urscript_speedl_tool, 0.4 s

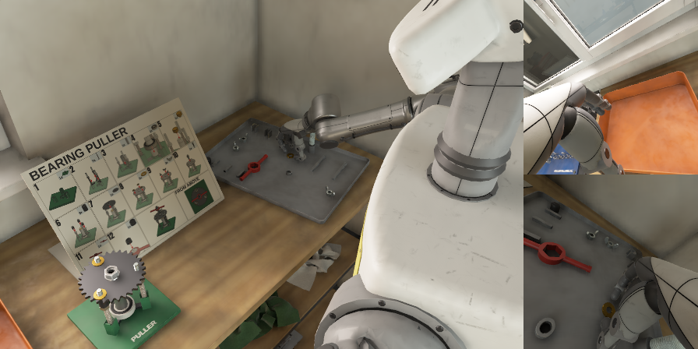R 91 845 1135, 0 100 0, -66 0 75, 18, tips 16 27 122, 18 75 124, 7 47 80, -11 44 71. L -446 512 246, 0 100 -1, 95 0 -32, 104, tips 9 10 133, 25 -112 135, 6 -113 135, -11 -113 131. Base. Camera 854, 0 63 78, 100 0 0

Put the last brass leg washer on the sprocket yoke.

speedl(in_tool([0.002, -0.001, 0.006, 0.00, 0.00, 0.00]), a=5) # right
rq_move(217) # right
set_thumb([0.002, 0.006, 0.000]) # right
set_index([0.000, -0.006, -0.001]) # right
set_middle([0.000, 0.000, 0.000]) # right
set_ring([0.000, 0.000, 0.000]) # right
speedl(in_tool([0.000, 0.000, 0.000, 0.00, 0.00, 0.00]), a=5) # left
rq_move(0) # left
set_thumb([0.000, 0.000, 0.000]) # left
set_index([0.000, 0.000, 0.000]) # left
set_middle([0.000, 0.000, 0.000]) # left
set_ring([0.000, 0.000, 0.000]) # left
set_base([0.000, 0.000, 0.000])
